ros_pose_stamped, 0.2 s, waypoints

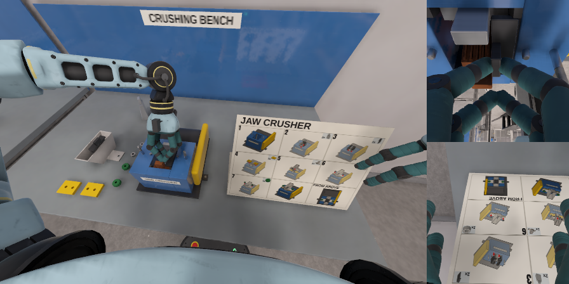R 284 -369 271, 0 0 -100, 0 100 0, 112, tips 19 -66 131, 19 66 131, -19 66 131, -19 -66 131. L 348 172 172, -49 2 -87, -4 -100 0, 1, tips 19 7 131, 19 -10 132, -19 -5 130, -19 4 130. Camera 128 5 546, 60 5 -80, 9 -100 0
right_pose: {position: {x: 0.2843, y: -0.3690, z: 0.2705}, orientation: {x: 0.000, y: -1.000, z: 0.000, w: 0.002}}
right_gripper: {position: 0.1117}
right_thumb: {thumb_x: 0.0186, thumb_y: -0.0659, thumb_z: 0.1311}
right_index: {index_x: 0.0186, index_y: 0.0657, index_z: 0.1312}
right_middle: {middle_x: -0.0186, middle_y: 0.0657, middle_z: 0.1312}
right_ring: {ring_x: -0.0186, ring_y: -0.0657, ring_z: 0.1312}
left_pose: {position: {x: 0.3479, y: 0.1718, z: 0.1722}, orientation: {x: -0.968, y: 0.022, z: 0.251, w: 0.003}}
left_gripper: {position: 0.0011}
left_thumb: {thumb_x: 0.0188, thumb_y: 0.0069, thumb_z: 0.1309}
left_index: {index_x: 0.0186, index_y: -0.0104, index_z: 0.1315}
left_middle: {middle_x: -0.0186, middle_y: -0.0053, middle_z: 0.1299}
left_ring: {ring_x: -0.0186, ring_y: 0.0037, ring_z: 0.1304}

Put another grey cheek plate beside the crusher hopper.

right_pose: {position: {x: 0.2837, y: -0.3690, z: 0.2707}, orientation: {x: 0.000, y: -1.000, z: 0.000, w: 0.001}}
right_thumb: {thumb_x: 0.0186, thumb_y: -0.0658, thumb_z: 0.1312}
left_pose: {position: {x: 0.3478, y: 0.1729, z: 0.1868}, orientation: {x: -0.968, y: 0.021, z: 0.250, w: 0.003}}
left_gripper: {position: 0.0000}
left_thumb: {thumb_x: 0.0187, thumb_y: -0.0256, thumb_z: 0.1072}
left_index: {index_x: 0.0186, index_y: 0.0352, index_z: 0.0908}
left_middle: {middle_x: -0.0186, middle_y: 0.0346, middle_z: 0.0920}
left_ring: {ring_x: -0.0186, ring_y: -0.0372, ring_z: 0.0905}
